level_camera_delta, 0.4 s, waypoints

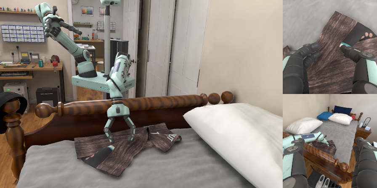R -428 76 1223, 63 39 -67, -73 0 -69, 152, tips 0 -92 177, 15 91 178, -15 91 178. L -74 567 941, 16 88 -45, -98 8 -19, 64, tips 0 44 177, 15 -42 178, -15 -43 179. Camera 1526, 2 32 95, 100 -5 0

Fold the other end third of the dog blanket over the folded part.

R500500500t500500500i500499500m500500500 L534530453474491489501t500500500i500500500m500500500
